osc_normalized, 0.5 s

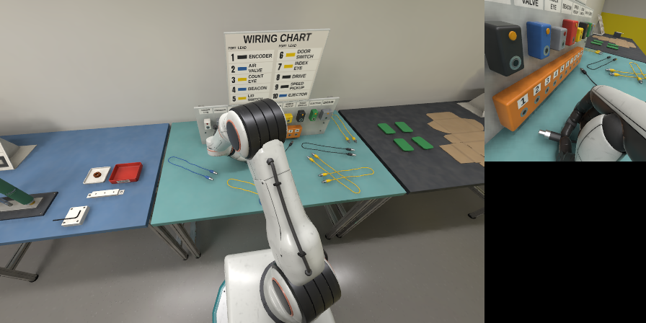R 714 61 855, 42 5 -91, 13 -99 0, 0, tips 22 55 155, 27 73 157, 9 64 90, -14 60 81, -31 58 73. Base. Head -8 49. Camera 20 147 1594, 65 -9 -75, -14 -99 0

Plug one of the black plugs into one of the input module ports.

[-0.002, 0.003, -0.027, 0.000, 0.000, 0.000, 1.00, 0.000, 0.000, 0.000, 0.000, 0.000, 0.000, 0.000, 0.000, 0.000, -0.006, 0.004, -0.006, 0.000, 0.000, 0.000, 0.000, 0.000, 0.000, 0.000, 0.000]
